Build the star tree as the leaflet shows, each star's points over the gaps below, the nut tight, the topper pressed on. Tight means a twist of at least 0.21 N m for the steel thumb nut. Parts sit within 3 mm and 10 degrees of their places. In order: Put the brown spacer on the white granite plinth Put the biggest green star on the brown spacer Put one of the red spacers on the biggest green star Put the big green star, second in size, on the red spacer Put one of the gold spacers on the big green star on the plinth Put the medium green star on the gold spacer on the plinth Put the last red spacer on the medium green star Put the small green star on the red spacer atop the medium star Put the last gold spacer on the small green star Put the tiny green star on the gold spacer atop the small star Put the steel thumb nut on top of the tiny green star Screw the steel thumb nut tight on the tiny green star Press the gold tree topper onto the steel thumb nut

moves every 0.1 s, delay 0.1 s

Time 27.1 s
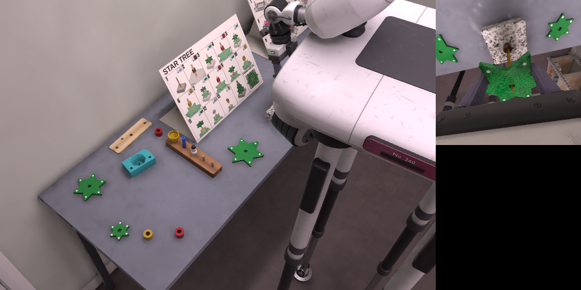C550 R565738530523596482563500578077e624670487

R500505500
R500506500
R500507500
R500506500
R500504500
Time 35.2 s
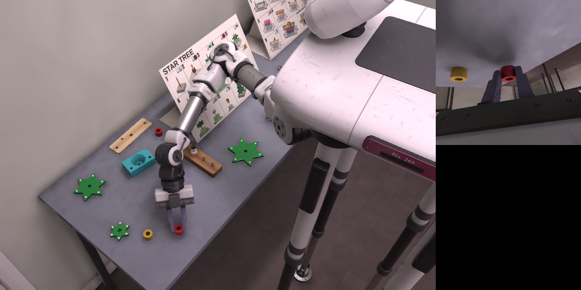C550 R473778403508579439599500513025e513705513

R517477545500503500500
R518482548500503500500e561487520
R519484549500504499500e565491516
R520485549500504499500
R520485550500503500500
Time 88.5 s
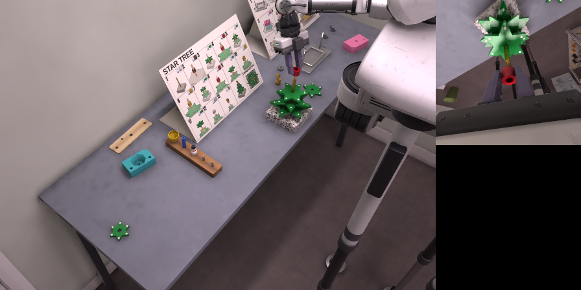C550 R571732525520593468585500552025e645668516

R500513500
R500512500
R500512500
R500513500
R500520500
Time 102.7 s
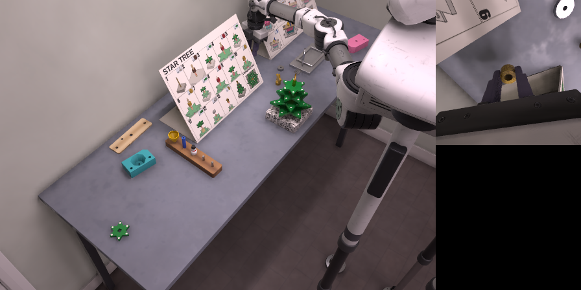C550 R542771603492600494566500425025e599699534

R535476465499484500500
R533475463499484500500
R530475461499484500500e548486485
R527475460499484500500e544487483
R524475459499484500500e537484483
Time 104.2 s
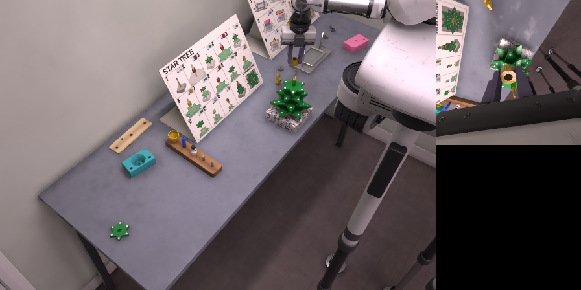C550 R572732538500600490600499499025e656672509

R497485469499490500500
R498492483
R499497494
hold
hold
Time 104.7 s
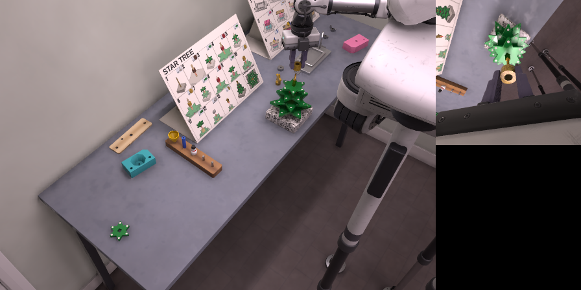C550 R571726525502599489599499513025e657668506

R499505500
R500511499
R500515499
R500515499e502511503
R500515500e501510503
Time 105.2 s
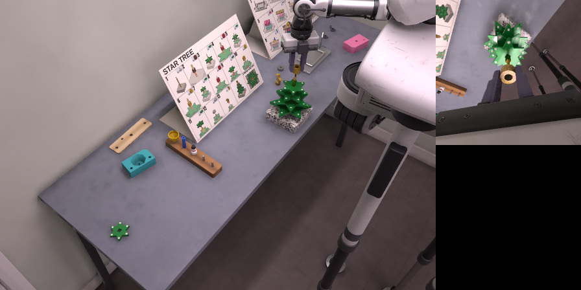C550 R571730524502599489599500512025e658670506

R500515500
R500513500
R500512500
R500511500
R500512500
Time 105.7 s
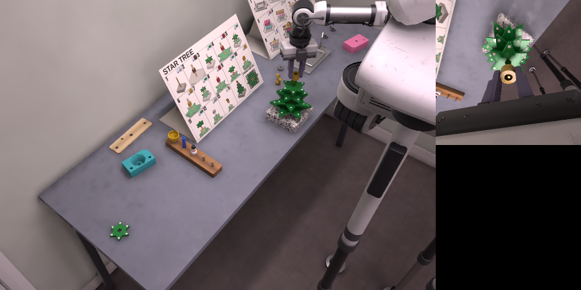C550 R571737524502599489599500512025e658674507

R500516500
R500519500500499500520
R500513500
R500505500
hold
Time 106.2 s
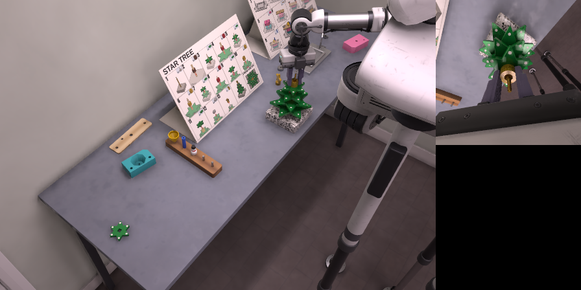C550 R571745524502599489599499513030e658677509

hold
hold
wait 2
R500484500
R499468499500500500511
R493461493501498500500
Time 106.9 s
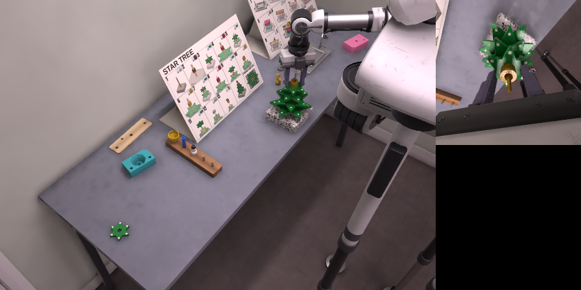C550 R571740524502599489599500513045e658674508

R483467485501495501500
R471486475501491500500
R463504469501488500500
R459513466502487500500e461502529
R458514465502487501500e457502528
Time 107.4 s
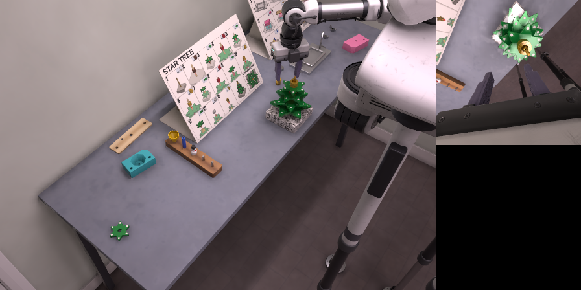C550 R559732513503600492596499527056e645669516

R459514464501487501500e452500526
R459513464502487501500e449499524
R459513464502487502500
R459514464502487502500
R459514465501488501500
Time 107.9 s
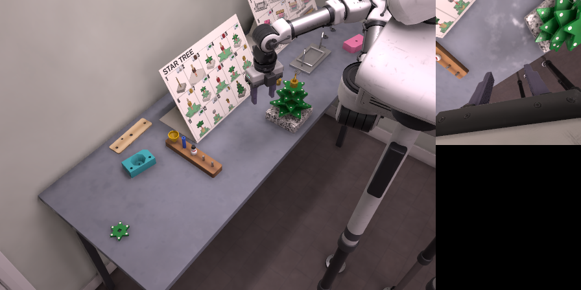C550 R539738497503600496589499547056e623669526

R458513465501488501500
R458513465501487502500
R459513465501487502500
R459514465502487502500
R459514465502487502500
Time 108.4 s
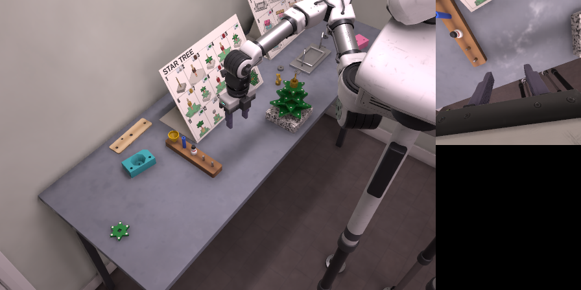C550 R517746479502600499576499566056e589670530

R459513465501487502500
R458513465501487503500e445512484
R458513464501487503500e446513480
R458513464501487502500e448514477
R458512464501488502500
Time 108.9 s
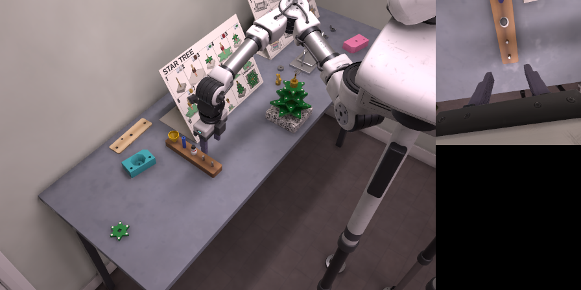C550 R493753458498600502556499583056e553677520

R459513464501488502500
R459513464501487503500
R458513465501487503500
R458513465501487503500
R458513465500487503500
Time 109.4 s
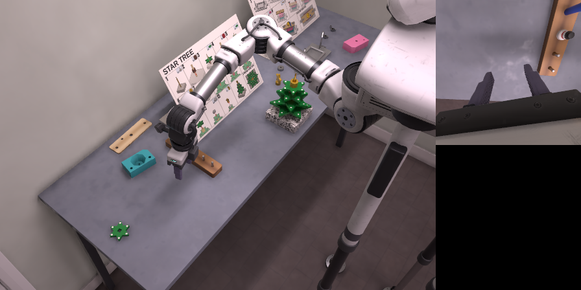C550 R474760441495600503538499592056e535682507

R458513464500487503500
R458513464500487503500
R458513464500487503500
R458513464500487503500
R459513464500487503500
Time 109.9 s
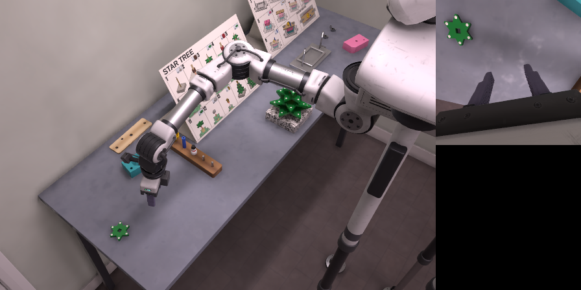C550 R452767423490600502516500599056e518690487

R460513466500488502500
R465511471500490502500
R472508477500492502500
R484504488500495502500
R494501497
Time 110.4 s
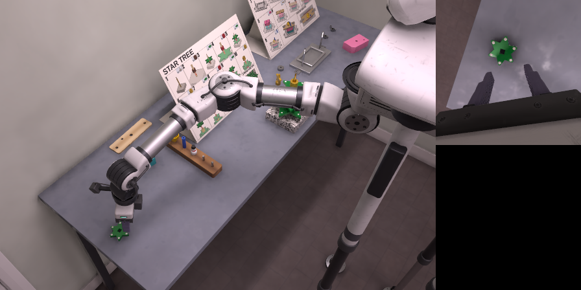C550 R433773405487599500495499600056e509698461

hold
hold
hold
hold
R499512501
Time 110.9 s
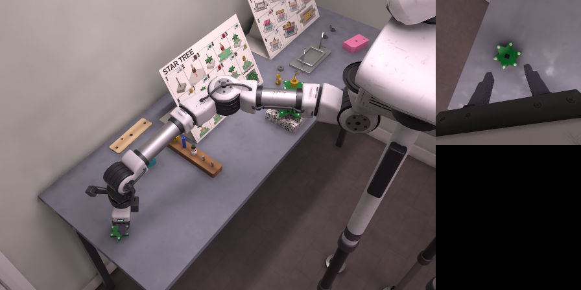C550 R432773405486599500494499600056e509698462

R499524501
R500529500
R500525500500500500460
R500516500500500501460
R500509500500500500460
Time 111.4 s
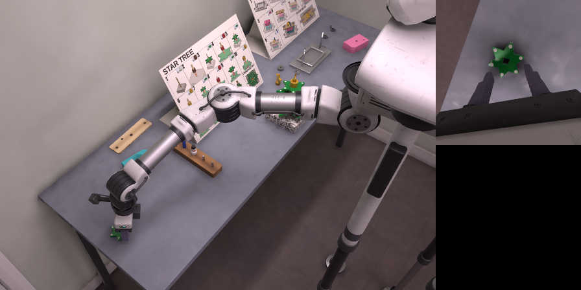C550 R432784405486599500494499600056e509703460

R500503500
hold
R500500500500500500460
R500500500500500500490
R500500500500500500490
R500500500500500500490
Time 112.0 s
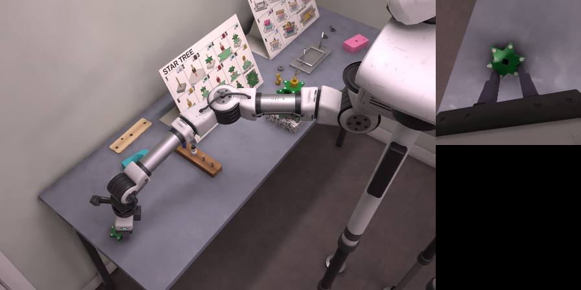C550 R432785405487599500494499600034e509705459

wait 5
R501483501
R505467504500498500500
R516463515500495500500
R528471525499492500500
R536479533499490500500
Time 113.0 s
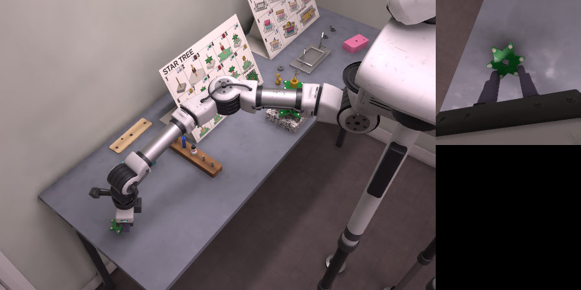C550 R436774409486599499490499599034e512696472

R540484536500489499500
R541487537500489499500
R541487537500489499500
R541487537500489499500
R541487536500488499500
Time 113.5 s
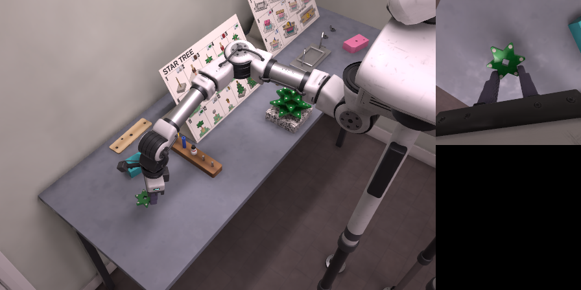C550 R457766428486599496471500596034e526688498

R541487536500488499500
R541487536500489499500
R541487536500489499500
R541486536500489499500
R541486536500488499500e548494531
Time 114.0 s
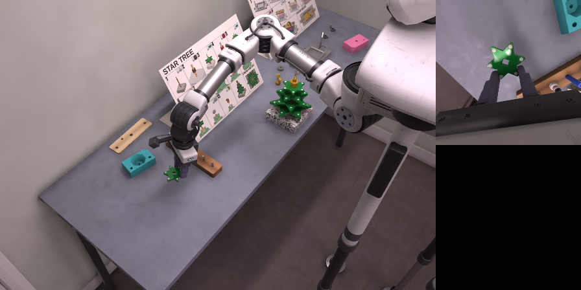C550 R476759444487599494454500589034e542683514

R541486537500488500500
R541487537500489500500
R541487537500489499500
R541487536500489499500
R541486536500488499500
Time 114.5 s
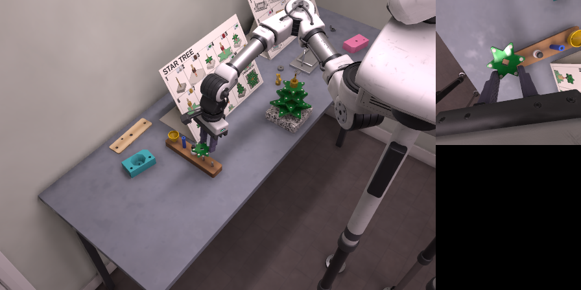C550 R497752463489599492437499578034e570679528

R541486537500488500500
R540486537500489500500
R541487537500489499500
R541487537500489499500
R540486536500489499500
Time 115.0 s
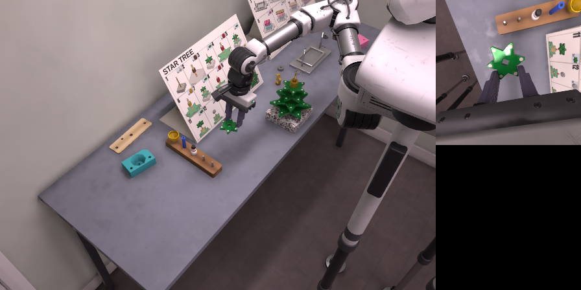C550 R518745482491599490422499563034e603677532

R540486536500489500500
R540486536500488500500
R541486536500488499500
R540486536500489499500
R540486536500489499500
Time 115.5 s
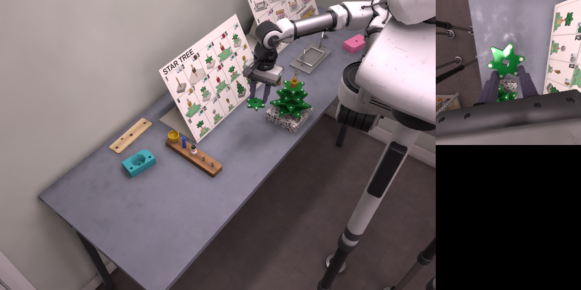C550 R540737500493599488411499546034e633679525

R540486536500489500500
R540486536500489500500
R541487537500489499500
R540487537500489499500
R534489532500491499500
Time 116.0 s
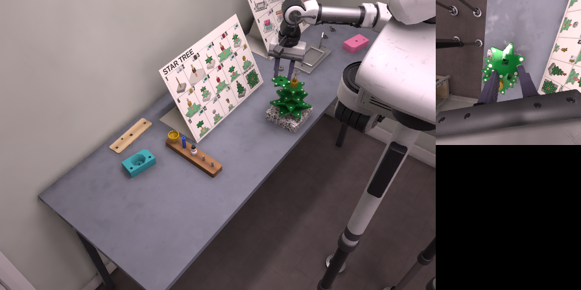C550 R561730519495599486404499527034e652682514

R526492524501493499500
R514496514501496499500
hold
R500500501
R500500500500500500500
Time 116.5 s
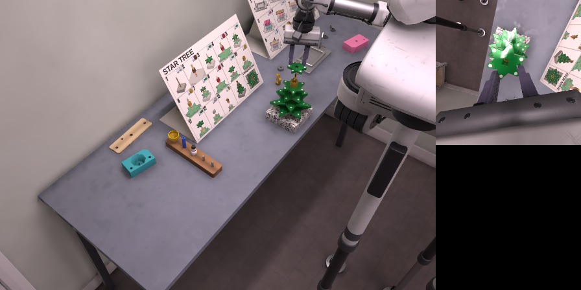C550 R572727529498599486401500517034e658683509

hold
R500501500
R500505500500499500500
R501510501
R500514501
R500515500
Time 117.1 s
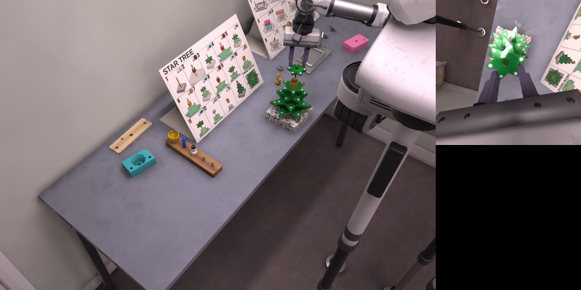C550 R573729530498599486401500516034e658684509

R500515500
R500513500
R500511500
R500509500
R500507500
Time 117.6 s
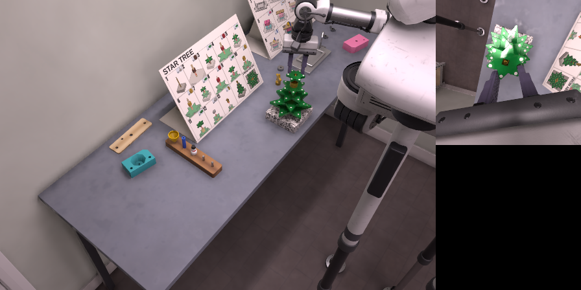C550 R572736530498599486401500516034e659688509

R500505500
R500505500
R500505500
R500505500
R500504500500500500516
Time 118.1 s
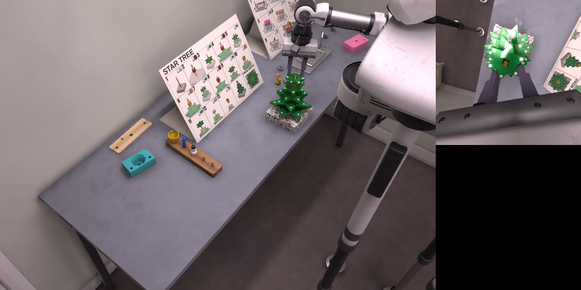C550 R572739530498599486401500516034e659690509

R500503500
hold
hold
hold
hold
R499483500
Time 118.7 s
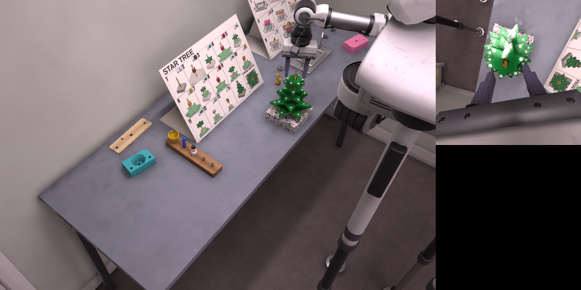C550 R572740530498599486401500516050e659690509

R499469503
R500479519501501500500
R500502535502502500500
R499520546503502500500
R499529548503502500500
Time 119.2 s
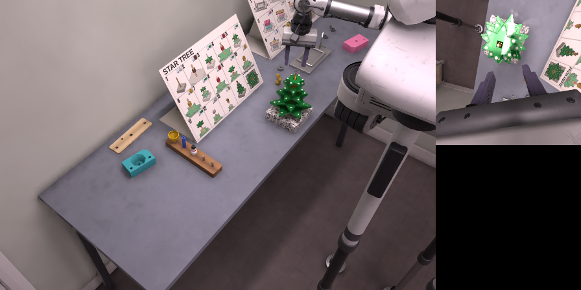C550 R572736542497599489402500518050e656688512

R499534547503503499500
R499535547504503499500
R498535547504503499500
R499535547504503500500
R499534547504503500500
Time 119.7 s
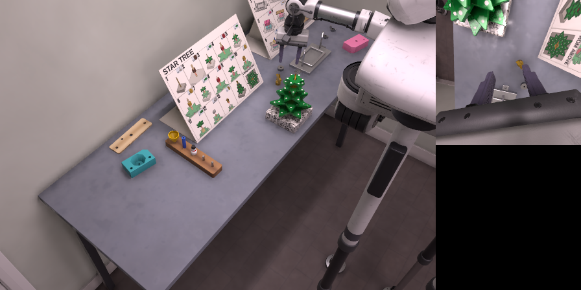C550 R572753566498600494403500523050e647696519

R498534547504503499500
R498534548504503499500
R499534547504503499500
R500529541
R500522532503502500500
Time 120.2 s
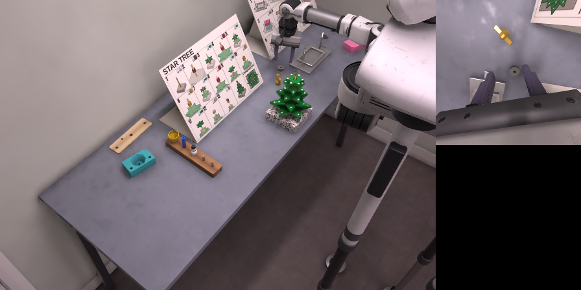C550 R571769588499600498404500528050e637702525

R500512519
R500505507
hold
hold
R500512500
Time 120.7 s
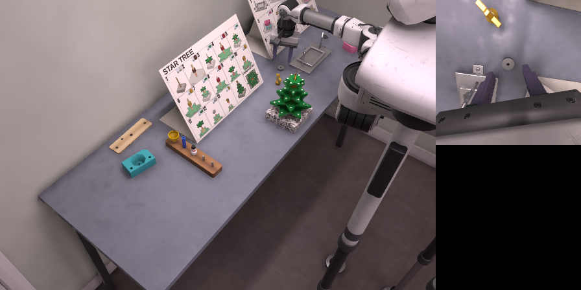C550 R571773594499600500404499529050e631704527

R500523500
R500528500
R501525501500500499470
R501517500
R500508500
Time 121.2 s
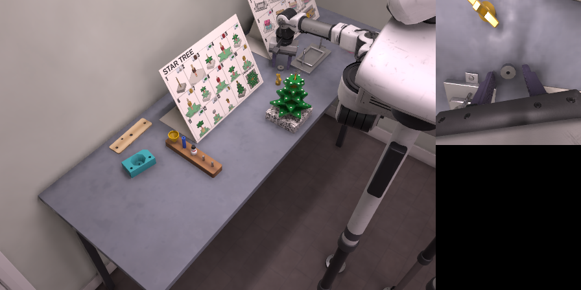C550 R572784594500600500404500529050e630709527

R500503500
R500501500
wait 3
R500501500500500500490
hold
hold
R500484499500499500500
R500466495500498500500e509486499
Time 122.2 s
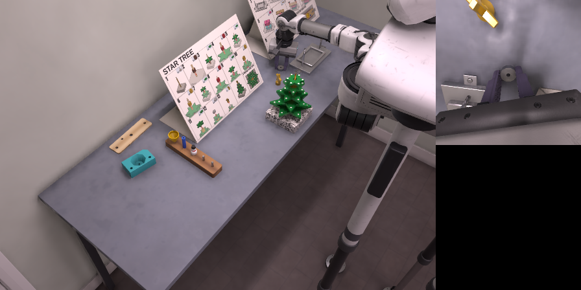C550 R572785594500600500404500529026e629710527

R500455485500493500500
R500455474500487500500
R500457465499483500500
R500459460499482500500
R500460458499481500500
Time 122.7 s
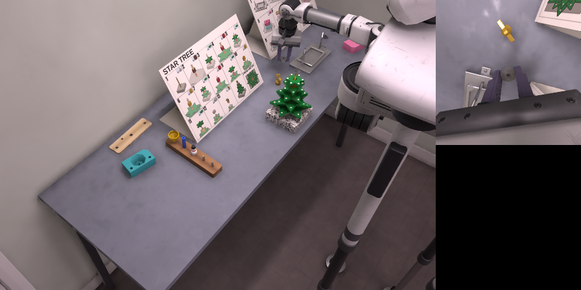C550 R572765585500600501401500513025e638700524

R500460458499480500500
R501461457499480500500
R500462457499481500500
R500462458499481500500
R500462458499480500500e513486489
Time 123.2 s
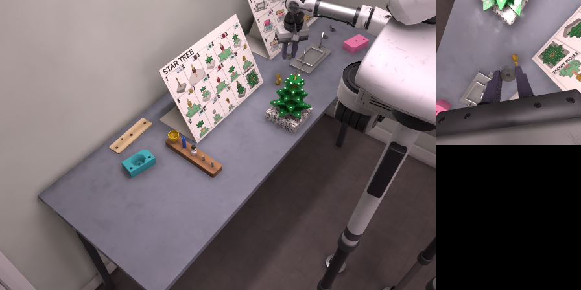C550 R572745563500600501402500479025e650690517

R500466456499480500500
R500470454499480500500
R499478451499480500500
R499485450499481500500
R499492455499484500500
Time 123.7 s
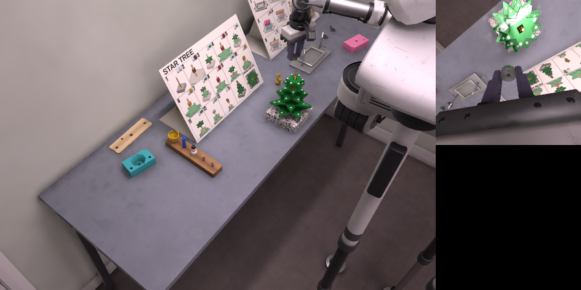C550 R572729540499600500416500446025e656683511

R499497463499487500500
R499500478499492500500
hold
R500500500500500500500
hold
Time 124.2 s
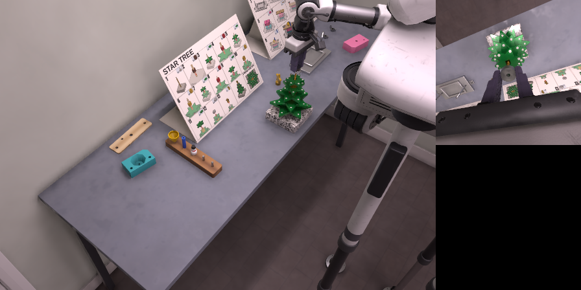C550 R571727524500600500428500431025e659683509

R500501500
R500505500
R500510500
R500511500
R500509500
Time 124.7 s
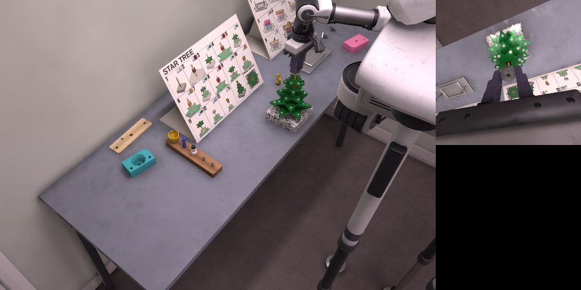C550 R571730524500600500427500431025e659684509

R500506500
R500504500
R500503500
R500503500
R500505500
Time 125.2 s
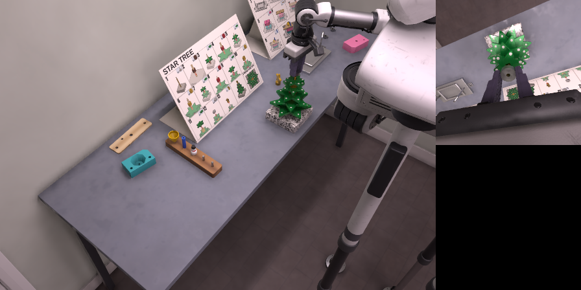C550 R571732524500600500427500431025e659686509

R500506500
R500504500
hold
hold
hold
R500503500
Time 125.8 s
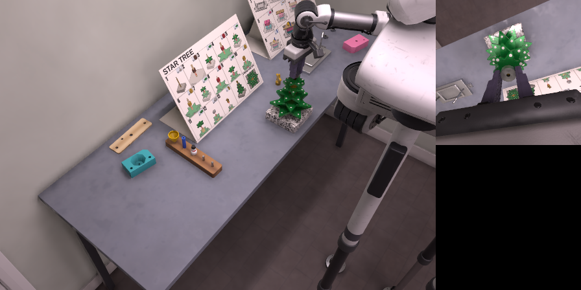C550 R571734524500600500427500431025e660687509

R500506500
R500508500
R500508500
R500505500
hold
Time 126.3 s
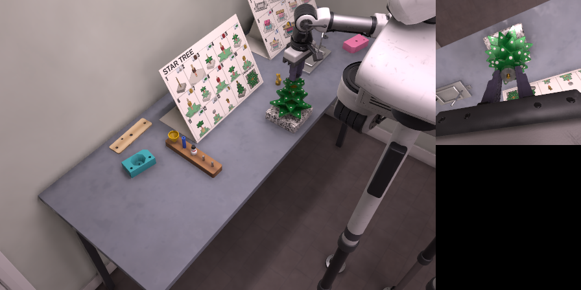C550 R572737524500600500427500431025e660688509

hold
R500502501500522500500
R500502501500544500500
R500502501500555500500
R500502501500556500500
R500502501500556500500
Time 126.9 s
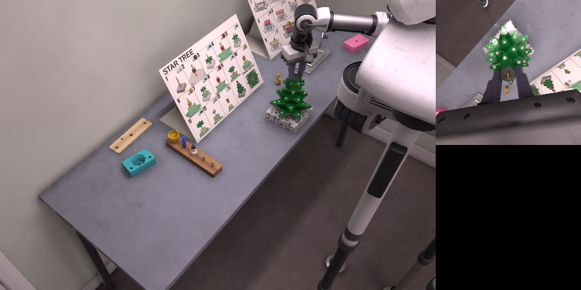C550 R571737524500600500401500483025e660684508

R500502500500556500500
R500502500500556500500
R500502500500556500500
R500502500500556500500
R500502500500556500500
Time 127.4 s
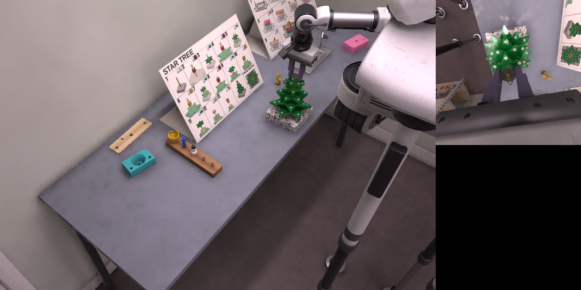C550 R571737524500600500425500566025e660679507

R500502500500556500500
R500502500500556500500
R500502500500556500500
R500502500500556500500
R500502500500556500500
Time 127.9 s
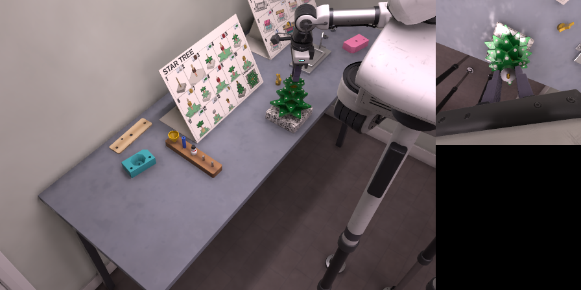C550 R571737524500600500524500597025e659669504

R500502500500556500500e498493498
R500502500500556500500e500501500
R500502500500556500500
R500502500500556500500e500504502
R500502500500556500500e500505502
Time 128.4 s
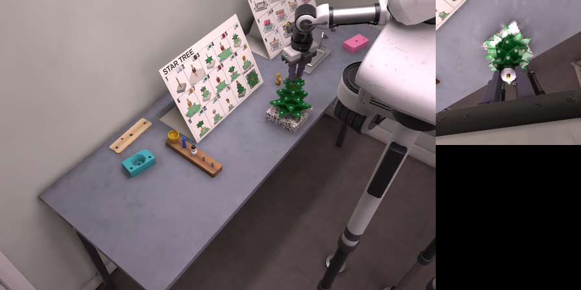C550 R571737525500600500591500542025e659666503

R500502500500556500500
R500502500500556500500e499501501
R500502500500556500500e500504501
R500502500500556500500
R500502500500556500500e499501501
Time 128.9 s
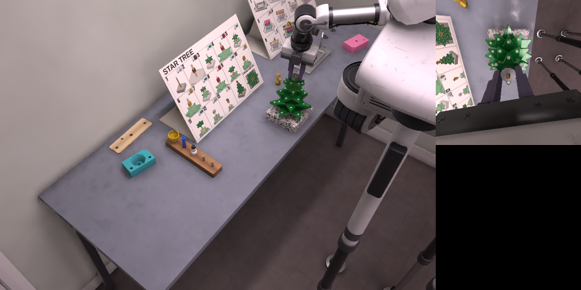C550 R572737524500600500585500447025e659667504

R500502500500553500500e501505502
R500502500500534500500
R500502500500514500500
hold
hold
